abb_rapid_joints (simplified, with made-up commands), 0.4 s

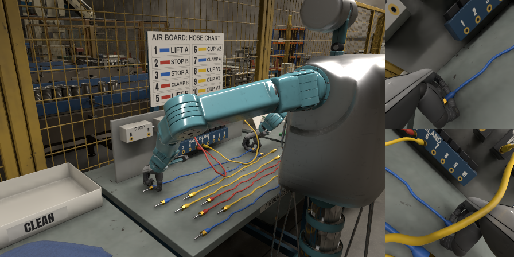R joints 79 44 -118 110 20 -58 101, 454 -201 -5, 0 0 -100, 100 -2 0, 4, tips 18 33 106, 19 60 107, 6 43 71. L joints 80 62 -116 90 35 -27 71, 506 385 -5, 0 0 -100, -100 0 0, 4, tips 18 -33 106, 19 -60 107, 7 -43 72. Torso joints 379. Base. Camera -265 934 541, 68 -67 -30, -70 -71 0
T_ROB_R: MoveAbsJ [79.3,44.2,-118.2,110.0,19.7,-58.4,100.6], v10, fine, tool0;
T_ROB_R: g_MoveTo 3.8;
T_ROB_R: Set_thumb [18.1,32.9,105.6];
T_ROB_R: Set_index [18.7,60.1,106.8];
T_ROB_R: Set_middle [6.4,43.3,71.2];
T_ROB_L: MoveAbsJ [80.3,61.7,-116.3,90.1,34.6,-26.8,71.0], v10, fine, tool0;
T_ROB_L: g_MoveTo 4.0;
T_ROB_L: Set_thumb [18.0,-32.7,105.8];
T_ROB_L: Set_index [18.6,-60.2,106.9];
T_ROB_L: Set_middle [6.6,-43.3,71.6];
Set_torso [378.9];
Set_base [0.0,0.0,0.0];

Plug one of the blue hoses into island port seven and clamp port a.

T_ROB_R: MoveAbsJ [85.1,47.0,-119.4,117.0,22.6,-59.7,97.2], v100, fine, tool0;
T_ROB_R: g_MoveTo 0.0;
T_ROB_R: Set_thumb [20.0,52.4,95.3];
T_ROB_R: Set_index [21.8,42.7,97.0];
T_ROB_R: Set_middle [6.4,43.4,66.2];
T_ROB_L: MoveAbsJ [86.7,68.2,-118.5,101.6,37.8,-29.4,63.3], v150, fine, tool0;
T_ROB_L: g_MoveTo 0.0;
T_ROB_L: Set_thumb [20.0,-52.1,95.4];
T_ROB_L: Set_index [21.6,-42.7,97.0];
T_ROB_L: Set_middle [6.7,-43.3,66.7];
Set_base [0.1,0.0,0.0];
